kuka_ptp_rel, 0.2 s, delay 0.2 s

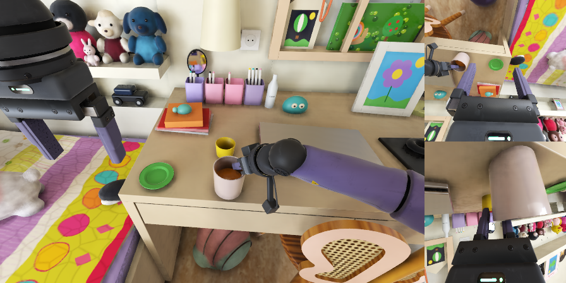R joints 80 37 -88 96 -128 47 -139, 483 -42 75, 56 37 -74, -50 87 5, 20. L joints -8 137 41 114 -41 86 -134, 282 167 298, 0 0 -100, 0 100 0, 68. Torso joints 330. Camera 134 7 445, 76 6 -65, 8 -100 0

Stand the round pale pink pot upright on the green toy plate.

R: PTP_REL {A1 -0.03, A2 -0.04, A3 -0.06, A4 -0.38, A5 0.26, A6 -0.20, A7 -0.36}
R: GRIP(0.1)
